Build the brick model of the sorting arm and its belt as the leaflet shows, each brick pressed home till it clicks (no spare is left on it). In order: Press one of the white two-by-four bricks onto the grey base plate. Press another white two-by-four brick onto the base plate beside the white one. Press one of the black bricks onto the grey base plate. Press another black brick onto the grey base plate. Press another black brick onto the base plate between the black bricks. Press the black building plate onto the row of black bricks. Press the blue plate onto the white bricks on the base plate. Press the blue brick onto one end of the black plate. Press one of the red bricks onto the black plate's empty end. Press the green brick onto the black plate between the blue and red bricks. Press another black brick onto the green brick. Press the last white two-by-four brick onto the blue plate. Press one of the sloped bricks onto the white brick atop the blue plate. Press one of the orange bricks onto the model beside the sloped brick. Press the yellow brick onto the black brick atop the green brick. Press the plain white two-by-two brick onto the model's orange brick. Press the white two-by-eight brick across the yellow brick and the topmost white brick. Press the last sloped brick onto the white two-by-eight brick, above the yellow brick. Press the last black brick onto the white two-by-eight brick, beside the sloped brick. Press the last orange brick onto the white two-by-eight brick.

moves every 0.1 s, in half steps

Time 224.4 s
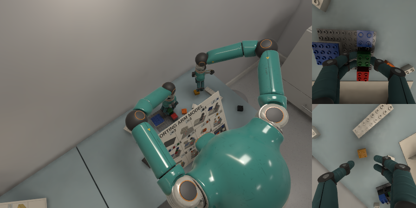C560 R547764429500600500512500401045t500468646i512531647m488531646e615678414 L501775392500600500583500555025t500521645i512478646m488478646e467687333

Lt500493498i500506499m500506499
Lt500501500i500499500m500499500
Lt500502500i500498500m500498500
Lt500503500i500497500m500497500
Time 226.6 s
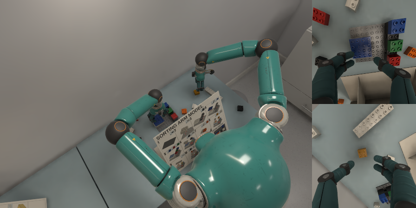C560 R547763429500600500512500401045t500468646i512531647m488531646e615677414 L484768377500600501592500540045t500531645i512469646m488469646e450678316

L439502444500520500500
L439502444500518500500
L438504443500518500500e467492438
L439506444498520499500
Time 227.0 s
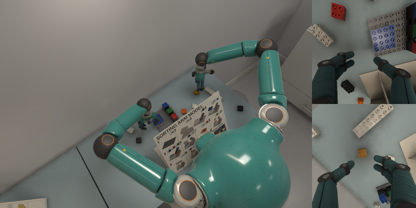C560 R547763429500600500512500401045t500468646i512531647m488531646e615677414 L469768363500600500597500524045t500531645i512469646m488469646e441677302

L440506447498520499500
L444508448499518502500
L448506453499516502500
L456510459500512500500
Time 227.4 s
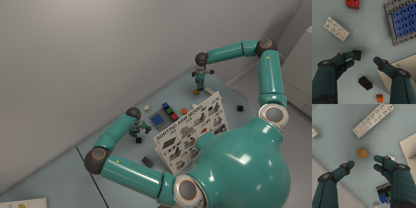C560 R547763429500600500512500401045t500468646i512531647m488531646e615677414 L456769352500600500599500510045t500531645i512469646m488469646e436678289

L469518472500508500500
L484526485
L494524495500502500500
L498518499
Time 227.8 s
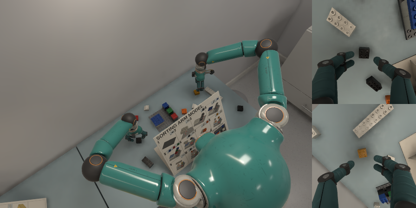C560 R547763429500600500512500401045t500468646i512531647m488531646e615677414 L452774348500600500600500506045t500531645i512469646m488469646e434680285

L500510500
L500506500
hold
hold
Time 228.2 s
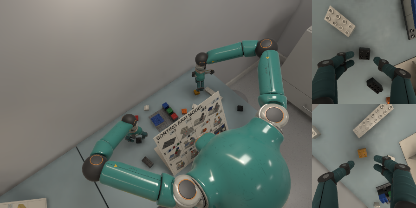C560 R547763429500600500512500401045t500468646i512531647m488531646e615677414 L452776348500600500600500506045t500531645i512469646m488469646e434681285

hold
L500508500e502498507
L500518500
L500522500
